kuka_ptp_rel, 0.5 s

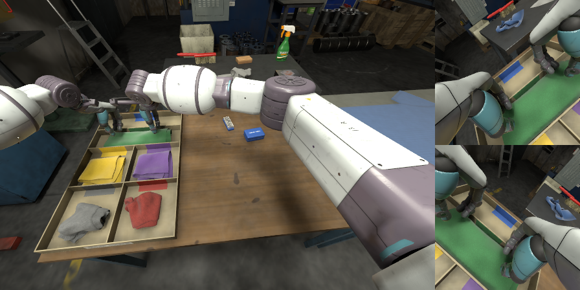R joints 103 5 -90 75 55 -73 66, 777 231 875, -20 -1 -98, 96 18 -19, 20, tips 21 37 153, 30 78 154, 6 78 154. L joints 94 62 -78 90 74 -58 20, 778 405 876, -20 -1 -98, -97 18 19, 20, tips 21 -37 153, 29 -78 154, 6 -77 155. Torso joints 456. Base. Head -6 50. Camera 205 -7 1408, 63 -6 -77, -10 -100 0

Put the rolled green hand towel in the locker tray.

R: PTP_REL {A1 2.11, A2 0.10, A3 0.72, A4 0.42, A5 2.45, A6 -1.42, A7 -0.54}
R: GRIP(34.4)
R: SET_thumb({thumb_x 0.0, thumb_y -4.8, thumb_z 0.4})
R: SET_index({index_x 0.0, index_y 5.5, index_z 0.2})
R: SET_middle({middle_x 0.0, middle_y 5.8, middle_z 0.3})
L: PTP_REL {A1 2.01, A2 -0.06, A3 0.94, A4 0.07, A5 1.39, A6 -3.27, A7 -0.55}
L: GRIP(34.6)
L: SET_thumb({thumb_x 0.1, thumb_y 7.1, thumb_z 0.2})
L: SET_index({index_x 0.0, index_y -6.3, index_z 0.1})
L: SET_middle({middle_x 0.0, middle_y -7.3, middle_z -0.3})
